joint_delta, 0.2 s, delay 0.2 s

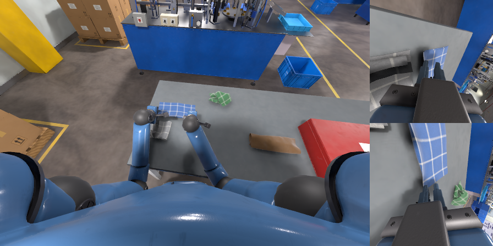R joints -32 5 116 -26 -86 -57, 537 -47 849, 68 -9 -73, 72 -10 69, 14. L joints -4 3 121 3 -81 84, 567 171 852, 67 -10 -73, 72 -14 68, 17. Torso joints 570. Base. Head 0 58. Camera 98 0 1482, 53 0 -85, 0 -100 0

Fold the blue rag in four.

R549532521561412443504 L480559489498382397504 B500500500
